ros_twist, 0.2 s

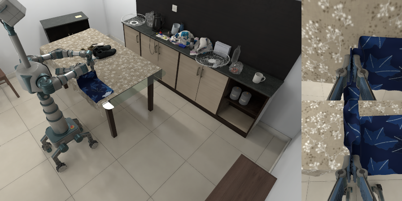R 395 92 883, 71 0 -71, 0 -100 1, 2. L 594 94 875, 3 6 -100, 0 -100 -6, 2. Base. Camera -212 -1677 2235, 49 50 -71, 72 -70 0

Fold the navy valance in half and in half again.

right_twist: {linear: {x: 0.000, y: 0.013, z: -0.001}, angular: {x: -0.02, y: 0.00, z: 0.00}}
right_gripper: {position: 0.001}
left_twist: {linear: {x: 0.002, y: 0.011, z: -0.001}, angular: {x: -0.01, y: 0.00, z: 0.00}}
left_gripper: {position: 0.000}
cmd_vel: {linear: {x: 0.000, y: -0.046}, angular: {z: 0.00}}
